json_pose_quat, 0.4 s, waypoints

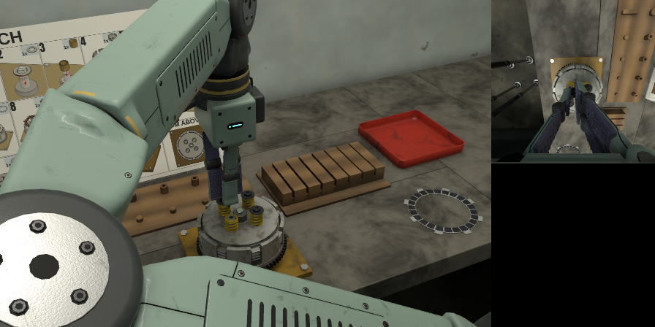R 628 50 139, 1 0 -100, 98 -17 1, 7. Base. Camera 167 286 538, 71 -41 -57, -51 -86 -3
{"arm": {"position": [0.628, 0.050, 0.139], "rotation": [0.002, 0.766, 0.642, 0.002], "gripper": 0.007}, "base": [0.000, 0.000, 0.000]}

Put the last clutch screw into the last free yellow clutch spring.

{"arm": {"position": [0.622, 0.054, 0.130], "rotation": [0.000, 0.767, 0.642, 0.000], "gripper": 0.000}}
